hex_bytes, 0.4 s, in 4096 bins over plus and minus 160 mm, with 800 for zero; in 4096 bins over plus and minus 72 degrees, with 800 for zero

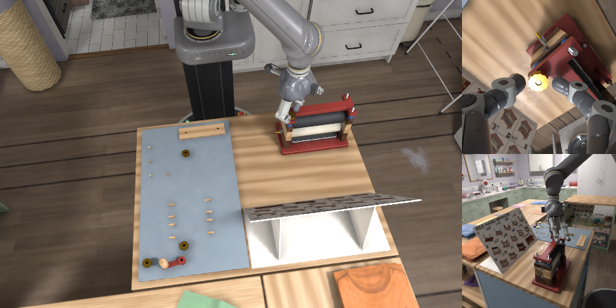R 155 851 701, 1 100 0, 61 -1 79, 34, tips 0 -30 175, 30 117 164, 0 28 178, -30 122 160. Base. Camera 1055, -3 84 54, 100 4 0

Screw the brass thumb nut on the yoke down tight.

800800800800800800D978008548048008387C08007B17FE8007F4803800800800
